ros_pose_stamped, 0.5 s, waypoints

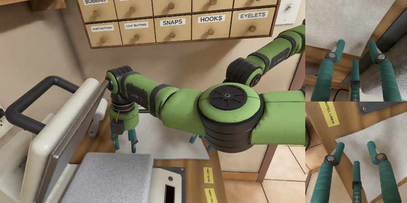R 439 288 934, 19 40 -90, 39 81 44, 50. L 594 464 926, 4 11 -99, -99 -16 -6, 50. Camera 191 610 1363, 69 -45 -56, -61 -79 -11
right_pose: {position: {x: 0.4385, y: 0.2879, z: 0.9339}, orientation: {x: 0.215, y: 0.950, z: 0.219, w: 0.050}}
right_gripper: {position: 0.0499}
left_pose: {position: {x: 0.5939, y: 0.4640, z: 0.9262}, orientation: {x: -0.760, y: 0.647, z: 0.021, w: 0.057}}
left_gripper: {position: 0.0500}

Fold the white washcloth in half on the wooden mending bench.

right_pose: {position: {x: 0.4389, y: 0.2888, z: 0.9138}, orientation: {x: 0.215, y: 0.949, z: 0.223, w: 0.050}}
left_pose: {position: {x: 0.5998, y: 0.4688, z: 0.9065}, orientation: {x: -0.762, y: 0.644, z: 0.019, w: 0.057}}
